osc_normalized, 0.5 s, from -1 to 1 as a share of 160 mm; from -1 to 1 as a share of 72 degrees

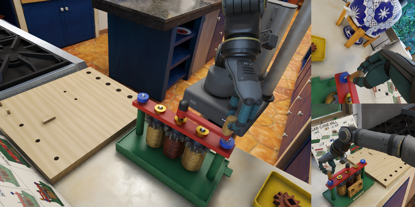R 504 201 219, 0 -1 -100, 71 70 0, 16, tips 13 22 105, 18 50 106, 4 51 105. Base. Camera 846 267 471, -63 -48 -61, -67 74 11

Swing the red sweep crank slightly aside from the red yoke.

[0.069, 0.002, 0.000, 0.002, 0.003, -0.085, 0.97, -0.001, 0.001, -0.006, 0.000, 0.000, 0.000, 0.000, 0.000, 0.000, 0.000, 0.000, 0.000]
